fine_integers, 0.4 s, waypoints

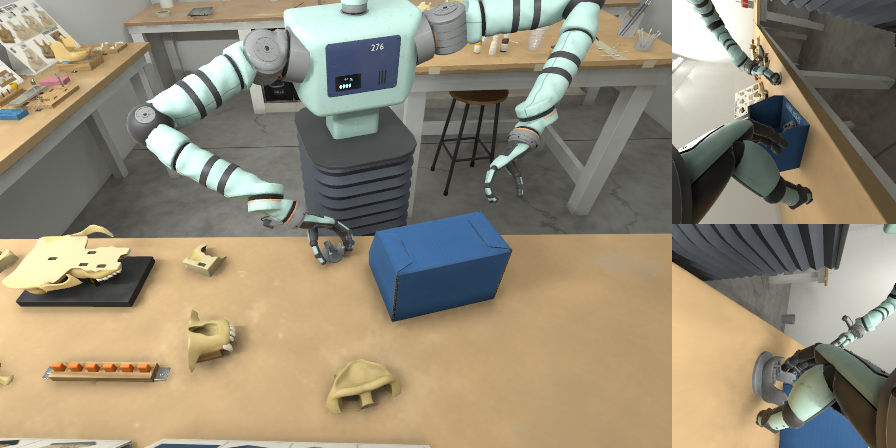R 408 -172 20, 62 22 -75, -33 94 1, 55, tips 13 5 104, 18 73 105, 4 74 105. L 427 233 102, 64 -4 -77, 1 100 -5, 57, tips 13 -4 105, 18 -74 106, 3 -74 105. Base. Camera 993 -299 655, -72 16 -67, 26 96 -4
40783,-17180,2007,-4031,23917,1622,5547,1261,529,10431,1760,7299,10520,352,7375,10513,42679,23336,10240,-153,24461,-646,5713,1267,-431,10468,1789,-7416,10552,330,-7392,10505,0,0,0

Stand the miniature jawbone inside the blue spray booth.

40780,-17161,2028,-4032,23920,1625,4336,1261,1129,10431,1758,6643,10520,354,6760,10515,42670,23334,10248,-152,24461,-640,5747,1248,-416,10464,1872,-7453,10477,333,-7412,10507,1,0,4
